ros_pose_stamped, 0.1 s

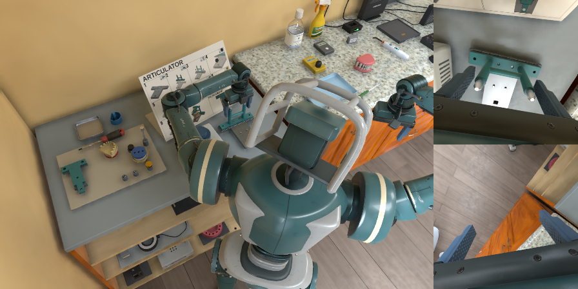R 384 -290 288, 0 0 -100, 0 100 0, 110. L 542 226 99, 0 0 -100, 69 -73 0, 101. Base. Camera -407 80 1119, 58 15 -80, 25 -97 1
right_pose: {position: {x: 0.3838, y: -0.2896, z: 0.2880}, orientation: {x: 0.000, y: 1.000, z: 0.000, w: 0.000}}
right_gripper: {position: 0.1100}
left_pose: {position: {x: 0.5418, y: 0.2264, z: 0.0990}, orientation: {x: -0.929, y: -0.370, z: -0.002, w: 0.001}}
left_gripper: {position: 0.1014}
base: {forward: 0.0000, left: 0.0000, turn_left: 0.000}

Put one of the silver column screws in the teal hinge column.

right_pose: {position: {x: 0.3837, y: -0.2896, z: 0.2879}, orientation: {x: 0.000, y: 1.000, z: 0.000, w: 0.000}}
left_pose: {position: {x: 0.5418, y: 0.2264, z: 0.1030}, orientation: {x: -0.929, y: -0.370, z: -0.002, w: 0.001}}
base: {forward: 0.0001, left: 0.0000, turn_left: 0.000}
